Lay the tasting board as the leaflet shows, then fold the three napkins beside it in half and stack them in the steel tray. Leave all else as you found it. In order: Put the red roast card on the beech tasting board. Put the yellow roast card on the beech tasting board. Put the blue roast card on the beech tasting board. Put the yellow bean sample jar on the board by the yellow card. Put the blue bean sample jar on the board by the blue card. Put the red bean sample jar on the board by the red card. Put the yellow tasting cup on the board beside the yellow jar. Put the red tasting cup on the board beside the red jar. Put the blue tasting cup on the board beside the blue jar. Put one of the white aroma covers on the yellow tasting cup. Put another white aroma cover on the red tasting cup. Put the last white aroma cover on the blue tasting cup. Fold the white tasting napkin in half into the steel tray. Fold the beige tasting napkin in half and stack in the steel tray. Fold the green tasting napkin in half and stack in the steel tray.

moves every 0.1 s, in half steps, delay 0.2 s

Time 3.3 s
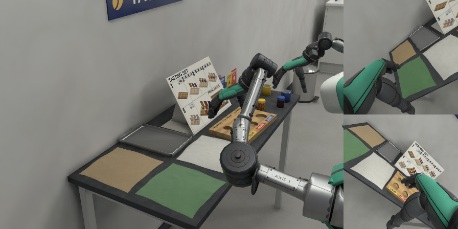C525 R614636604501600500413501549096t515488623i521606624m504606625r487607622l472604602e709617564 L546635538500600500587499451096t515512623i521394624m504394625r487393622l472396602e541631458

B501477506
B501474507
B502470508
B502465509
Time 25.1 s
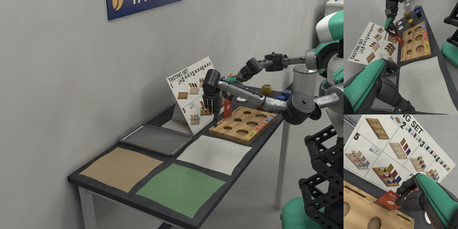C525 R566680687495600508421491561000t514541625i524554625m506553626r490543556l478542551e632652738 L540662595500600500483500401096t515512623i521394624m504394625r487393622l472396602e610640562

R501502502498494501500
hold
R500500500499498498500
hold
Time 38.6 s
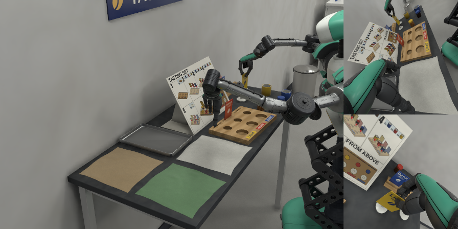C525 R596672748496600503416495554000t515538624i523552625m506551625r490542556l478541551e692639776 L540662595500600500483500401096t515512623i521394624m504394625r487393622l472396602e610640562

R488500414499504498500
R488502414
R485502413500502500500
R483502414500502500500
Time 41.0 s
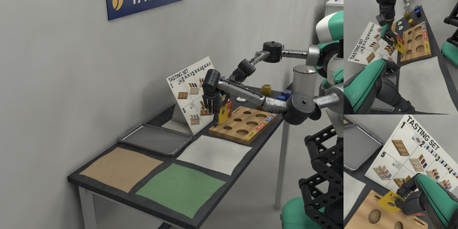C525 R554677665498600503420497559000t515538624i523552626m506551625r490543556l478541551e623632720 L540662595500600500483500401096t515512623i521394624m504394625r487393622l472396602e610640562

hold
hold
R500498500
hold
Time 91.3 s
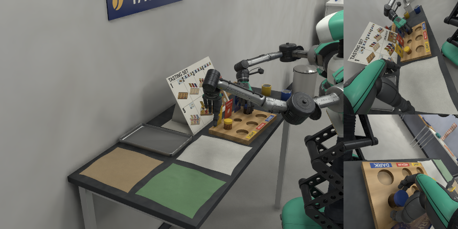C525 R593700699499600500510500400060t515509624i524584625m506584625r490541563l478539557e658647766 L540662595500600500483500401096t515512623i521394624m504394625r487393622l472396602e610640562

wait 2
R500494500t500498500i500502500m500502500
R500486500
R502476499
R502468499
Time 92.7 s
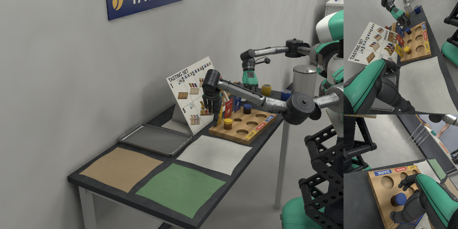C525 R601687706499600500501500400064t515507624i524586625m506586625r490540566l479539559e670642772 L540662595500600500483500401096t515512623i521394624m504394625r487393622l472396602e610640563

R508494573499528498500
R495496575499532498500
R486498576502532499500
R481500574502532499500
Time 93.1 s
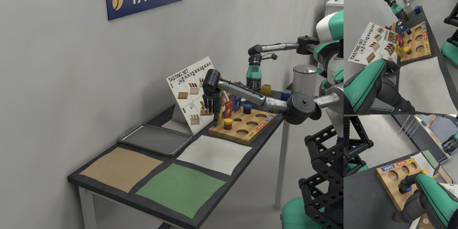C525 R607685721499600500483500402064t515507624i524586625m506586625r490540566l479539559e686639776 L540662595500600500483500401096t515512623i521394624m504394625r487393622l472396602e610640562

R481504574500532500500
R482506573500532500500
R483504575500532500500
R484500577500532500500
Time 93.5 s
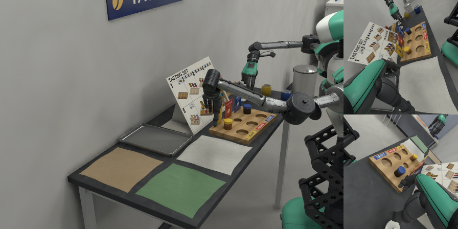C525 R603686737500600500460500408064t515507624i524586625m506586625r490540566l479539559e692638776 L540662595500600500483500401096t515512623i521394624m504394625r487393622l472396602e610640562

R483500575503532501500
R484500572503532501500
R483498570500532500500
R481496569500534500500
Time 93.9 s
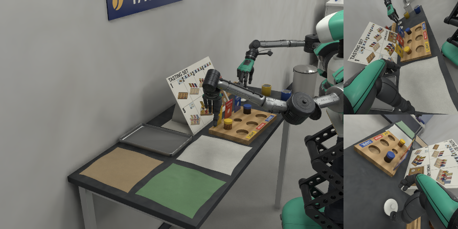C525 R600686753500600500440500420064t515507624i524586625m506586625r490540566l479539559e695638776 L540662595500600500483500401096t515512623i521394624m504394625r487393622l472396602e610640562

R471498564500532500500
R460500556503532501500
R446500547503530501500
R434498538501528502500e449502498
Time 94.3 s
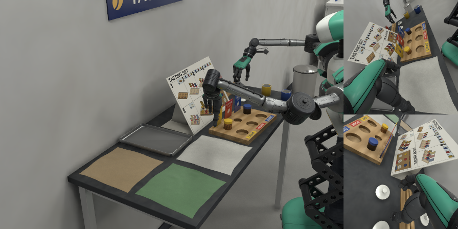C525 R595686767500600500423500437064t515507624i524586625m506586625r490540566l479539559e695638776 L540662595500600500483500401096t515512623i521394624m504394625r487393622l472396602e610640562

R425500529500528500500
R415500523503528501500
R411504521503528501500
R408502520501528502500
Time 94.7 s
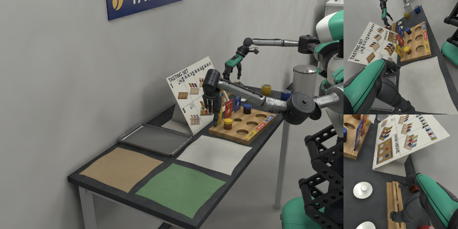C525 R582686776500600500411500454064t515507624i524586625m506586625r490540566l479539559e685639776 L540662595500600500483500401096t515512623i521394624m504394625r487393622l472396602e610640562

R409502517501528502500
R411502516503528501500
R411502516503528501500
R415504516503528501500e412492450
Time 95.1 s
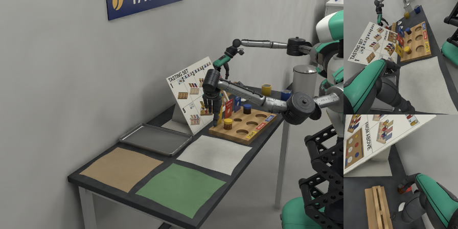C525 R564687780501600500404500473064t515507624i524586625m506586625r490540566l479539559e668641771 L540662595500600500483500401096t515512623i521394624m504394625r487393622l472396602e610640562

R428516509501522502500
R445528503504516503500
R466544496503508501500
R483550493
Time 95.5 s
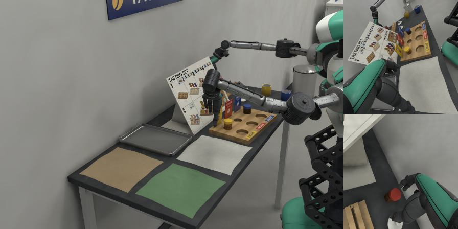C525 R547689784501600500400501492064t515507624i524586625m506586625r490540566l479539559e650640761 L540662595500600500483500401096t515512623i521394624m504394625r487393622l472396602e610640562

R493546495501500502500
R497538495
R498526496
R499518498
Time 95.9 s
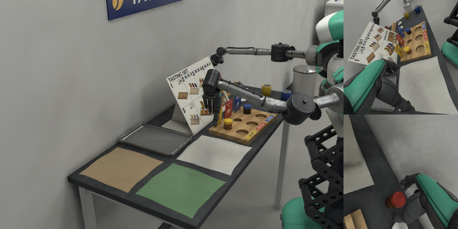C525 R542698783501600500400501495064t515507624i524586625m506586625r490540566l479539559e644644755 L540662595500600500483500401096t515512623i521394624m504394625r487393622l472396602e610640562

hold
hold
hold
hold
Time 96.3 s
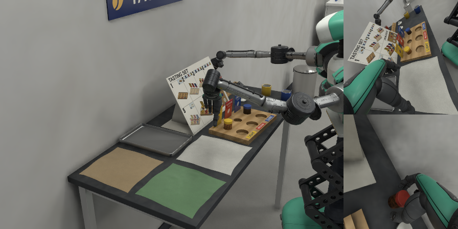C525 R542703783500600501400500495064t515507624i524586625m506586625r490540566l479539559e643646755 L540662595500600500483500401096t515512623i521394624m504394625r487393622l472396602e610640562

hold
Rt500503500i500497500m500497500
Rt500505500i500495500m500495500
Ri500495500
Rt500504500i500495500m500495500
Rt500504500i500495500m500495500
Rt500504500i500495500m500495500
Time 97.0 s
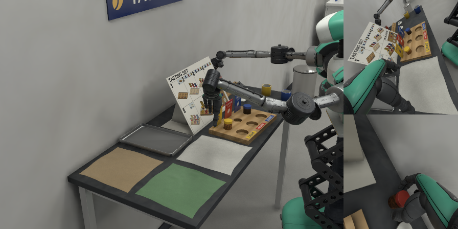C525 R542702783500600501400500495056t515511625i524582625m506582625r490540566l479539559e643646755 L540662595500600500483500401096t515512623i521394624m504394625r487393622l472396602e610640562

Rt500504500i500495500m500495500
Rt500504500i500495500m501495500
Rt500504500i500495500m501495500
Rt500504500i500495500m500495500
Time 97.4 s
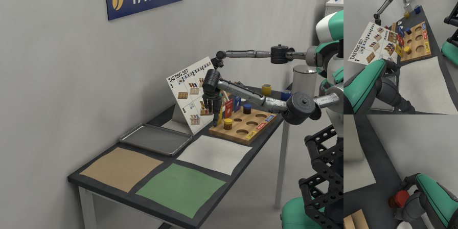C525 R542702783500600501400500495046t515515625i524576625m506576625r490540566l479539559e643646755 L540662595500600500483500401096t515512623i521394624m504394625r487393622l472396602e610640562

Rt500504500i500495500m500495500
Rt500505500i500495500m500501500
Rt500500499i500495500
Ri500495500
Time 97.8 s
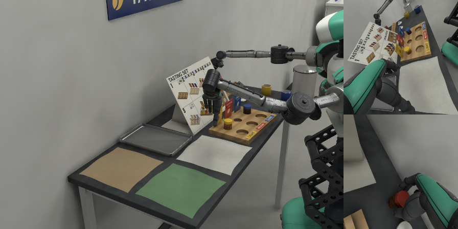C525 R542702783500600501400500495036t515519625i524570625m506571625r490540566l479539559e643646755 L540662595500600500483500401096t515512623i521394624m504394625r487393622l472396602e610640562

Rt500507499i499497499m500496499
Rt501514498i499496498m500493498r500500497l500500498
Rt501511499i499499499m500495499l501500497
Rt501510498i500496499m500495499
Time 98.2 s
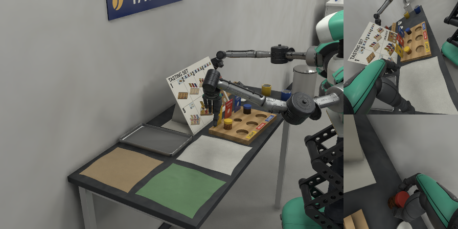C525 R542702782500600501400500495036t515519624i524566626m507572625r490540566l479539559e643646755 L540662595500600500483500401096t515512623i521394624m504394625r487393622l472396602e610640562

R503494501t501511498i499494499m499494499r500500497l501501497
R503486501t501512498
R501476502t501512498m499493498r500500497l500500498
R501468502t501513498m500493498r500500497l500500498
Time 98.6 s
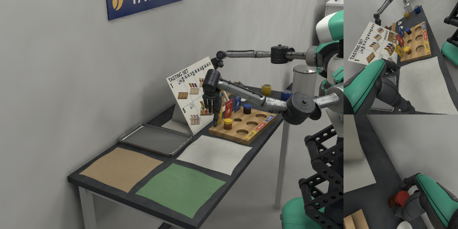C525 R542702783500600501400500495033t515522624i524568625m507571625r490540563l479539556e644646755 L540662595500600500483500401096t515512623i521394624m504394625r487393622l472396602e610640562

R500460500l500500498
R502454499i500493498r500501497l500501498
R513454495500498500500t501514497l500501498
R530462493500494500500i499493498r499501498
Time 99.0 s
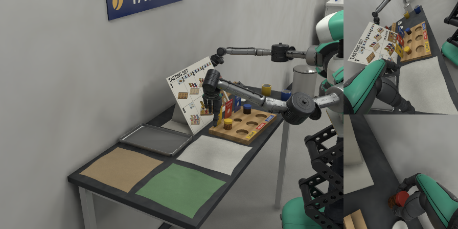C525 R542696783500600501400500495033t515522624i523567625m506571625r491540559l479540553e644643756 L540662595500600500483500401096t515512623i521394624m504394625r487393622l472396602e610640562

R554478491500486500500m500492498r499501499l500501499e566488551
R573490488500482500500t501516496i499493498m500492497
R587496485499480498500t501517496i499492498m500491497r500502499l500501499
R593496482497478499500
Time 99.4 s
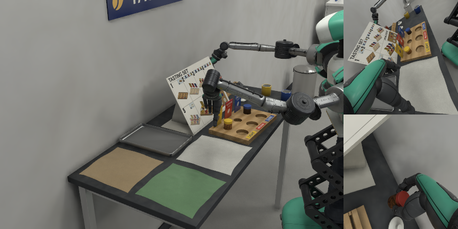C525 R547689781500600501400500491032t515522624i524567625m506570625r490541557l479541552e653641763 L540662595500600500483500401096t515512623i521394624m504394625r487393622l472396602e610640563

R593494479497476499500
R592494478499476498500
R590494477499478498500
R587498476497478499500
